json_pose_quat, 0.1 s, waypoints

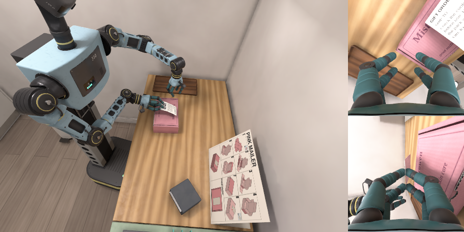R 386 172 156, 92 25 -31, -30 -9 -95, 0, tips 18 -7 131, 19 4 131, -19 6 130, -19 -6 130. L 434 316 155, 0 0 -100, -64 -77 0, 38, tips 19 27 131, 19 -27 131, -19 -27 131, -19 27 131. Base. Camera 600 -487 950, -12 60 -79, 96 27 6
{"right": {"position": [0.386, 0.172, 0.156], "rotation": [0.466, -0.645, 0.488, -0.358], "gripper": 0.000, "thumb": [0.018, -0.007, 0.131], "index": [0.019, 0.004, 0.131], "middle": [-0.019, 0.006, 0.130], "ring": [-0.019, -0.006, 0.130]}, "left": {"position": [0.434, 0.316, 0.155], "rotation": [0.000, 0.940, -0.340, -0.002], "gripper": 0.038, "thumb": [0.019, 0.027, 0.131], "index": [0.019, -0.027, 0.131], "middle": [-0.019, -0.027, 0.131], "ring": [-0.019, 0.027, 0.131]}, "base": [0.000, 0.000, 0.000]}

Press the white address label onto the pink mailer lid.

{"right": {"position": [0.386, 0.172, 0.136], "rotation": [0.467, -0.646, 0.489, -0.354], "thumb": [0.018, 0.002, 0.127], "index": [0.019, -0.008, 0.125], "middle": [-0.019, -0.002, 0.127], "ring": [-0.019, 0.004, 0.126]}, "left": {"position": [0.445, 0.277, 0.145], "rotation": [-0.001, 0.938, -0.346, -0.002], "gripper": 0.039, "thumb": [0.019, 0.027, 0.132], "index": [0.019, -0.028, 0.132], "ring": [-0.019, 0.027, 0.132]}}
